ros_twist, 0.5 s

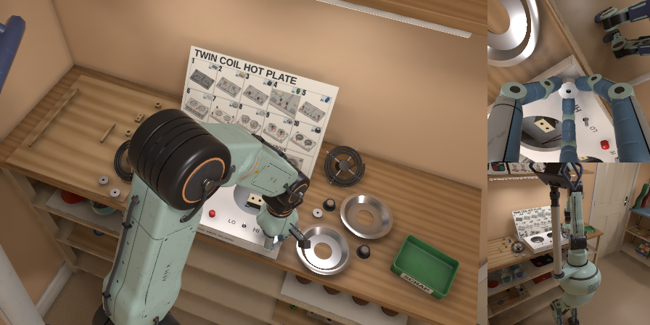R 314 -159 76, 0 0 -100, -47 88 0, 22, tips 0 -19 145, 16 9 145, -17 9 145. Base. Camera -177 -218 1030, 57 17 -80, 35 -94 5

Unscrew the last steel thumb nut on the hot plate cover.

twist: {linear: {x: 0.000, y: -0.001, z: 0.000}, angular: {x: 0.01, y: 0.00, z: 0.47}}
gripper: {position: 0.007}
thumb: {thumb_x: 0.000, thumb_y: -0.014, thumb_z: 0.007}
index: {index_x: 0.016, index_y: 0.009, index_z: 0.010}
middle: {middle_x: -0.017, middle_y: 0.011, middle_z: 0.010}
cmd_vel: {linear: {x: 0.000, y: 0.000}, angular: {z: 0.000}}
